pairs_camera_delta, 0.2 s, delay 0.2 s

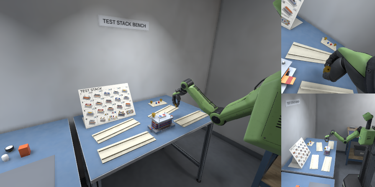R 295 90 1057, 6 94 33, -30 -29 91, 19, tips 17 29 125, 24 63 126, 6 64 125, -10 43 56. Base. Camera 559, 1 -95 -32

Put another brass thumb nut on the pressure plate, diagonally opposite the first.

position x=-48 y=+7 z=-81 rotation rx=+0.0 ry=-12.2 rz=-1.6 grip=-15 thumb thumb_x=+3 thumb_y=+18 thumb_z=-5 index index_x=-2 index_y=-11 index_z=-4 middle middle_x=+0 middle_y=-8 middle_z=-3 ring ring_x=+0 ring_y=-1 ring_z=+0 | base forward=+0 left=+0 turn_left=+0.0
